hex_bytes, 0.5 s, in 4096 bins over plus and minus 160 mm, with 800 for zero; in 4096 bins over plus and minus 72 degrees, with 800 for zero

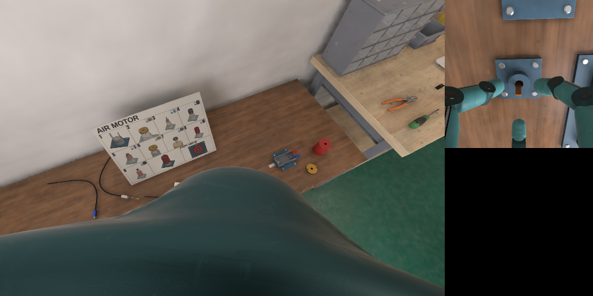R -471 794 -2, 0 100 0, -12 0 -99, 52, tips 0 -29 153, 25 14 153, -39 23 153. Base. Camera 840, 0 90 44, 100 0 0

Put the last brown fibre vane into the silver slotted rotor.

81880080A8008085DDA55800800800800800800800800800800800800
